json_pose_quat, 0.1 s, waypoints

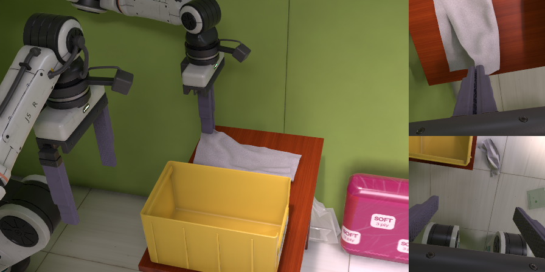R 371 32 553, 0 0 -100, 0 -100 0, 128. L 463 376 443, 0 1 -100, -4 -100 -1, 2. Camera 752 -518 1107, -26 76 -59, 96 28 -6
{"right": {"position": [0.371, 0.032, 0.553], "rotation": [0.000, 1.000, 0.000, 0.000], "gripper": 0.128}, "left": {"position": [0.463, 0.376, 0.443], "rotation": [0.005, -1.000, 0.020, 0.000], "gripper": 0.002}}

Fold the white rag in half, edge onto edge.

{"right": {"position": [0.371, 0.032, 0.552]}, "left": {"position": [0.466, 0.389, 0.437], "rotation": [-0.002, -1.000, 0.019, 0.004], "gripper": 0.000}}
